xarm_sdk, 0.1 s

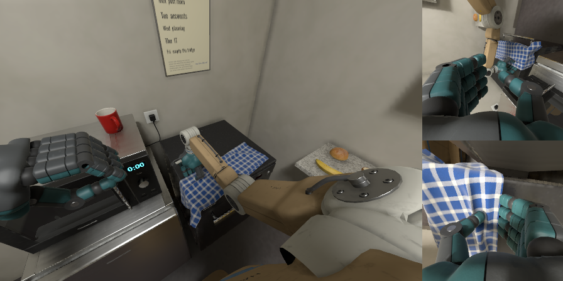R 582 -234 28, 0 0 -100, 99 10 0, 31, tips 0 -31 180, 43 25 183, 14 25 183, -14 25 183, -43 25 183. L 391 50 425, 8 -85 -51, -10 51 -86, 26, tips 0 27 180, 43 -24 183, 14 -24 183, -14 -24 183, -43 -24 183. Head -31 39. Camera 92 -44 690, 66 -41 -63, -52 -85 0
right.set_servo_cartesian([582.3, -234.5, 27.8, 179.8, 0.0, 95.9])
right.set_gripper_position(166)
right.move_thumb(0.0, -31.4, 180.0)
right.move_index(42.7, 25.0, 183.2)
right.move_middle(14.2, 25.0, 183.2)
right.move_ring(-14.2, 25.0, 183.2)
right.move_little(-42.7, 25.0, 183.2)
left.set_servo_cartesian([390.7, 50.0, 424.8, -121.0, -2.3, -173.2])
left.set_gripper_position(141)
left.move_thumb(0.0, 27.5, 180.2)
left.move_index(42.7, -24.3, 183.3)
left.move_middle(14.2, -24.3, 183.3)
left.move_ring(-14.2, -24.3, 183.3)
left.move_little(-42.7, -24.3, 183.3)
head.move(-31.5, 39.0)

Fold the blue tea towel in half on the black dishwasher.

right.set_servo_cartesian([582.8, -234.8, 24.3, 179.2, 0.0, 95.9])
right.set_gripper_position(126)
right.move_thumb(0.0, -28.0, 180.1)
right.move_index(42.7, 21.0, 183.2)
right.move_middle(14.2, 21.0, 183.2)
right.move_ring(-14.2, 21.0, 183.2)
right.move_little(-42.7, 21.0, 183.2)
left.set_servo_cartesian([391.1, 50.1, 424.7, -121.1, -2.3, -173.2])
left.set_gripper_position(143)
left.move_thumb(0.0, 27.5, 180.3)
left.move_middle(14.2, -24.8, 183.3)
left.move_ring(-14.2, -24.8, 183.3)
head.move(-31.4, 39.0)
